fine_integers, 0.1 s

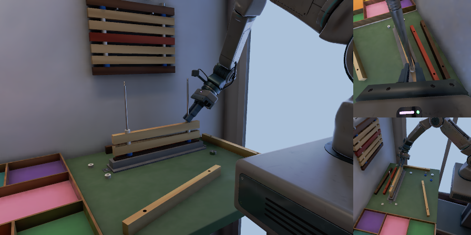R 638 34 126, 10 66 -74, 99 -16 0, 15. Base. Camera -103 461 315, 87 -45 -21, -46 -89 -1
63813,3392,12607,-19509,-16667,-7467,1525,0,0,0

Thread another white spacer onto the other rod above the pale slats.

63806,3394,12622,-19507,-16666,-7461,3825,5,0,-4
